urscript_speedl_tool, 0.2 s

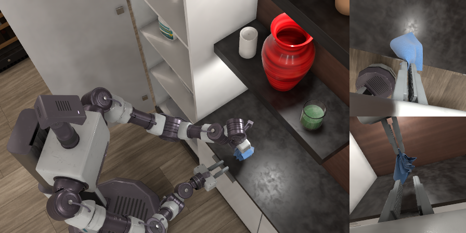R 56 1882 795, 83 11 55, 55 0 -83, 26. L 125 1839 851, 13 99 8, 56 -1 -83, 6. Camera 2037, -8 87 49, 100 9 0

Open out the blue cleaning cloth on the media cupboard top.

speedl(in_tool([-0.008, 0.011, 0.061, 0.00, 0.00, 0.00]), a=5) # right
rq_move(208) # right
speedl(in_tool([0.000, 0.000, 0.000, 0.00, 0.00, 0.00]), a=5) # left
rq_move(235) # left
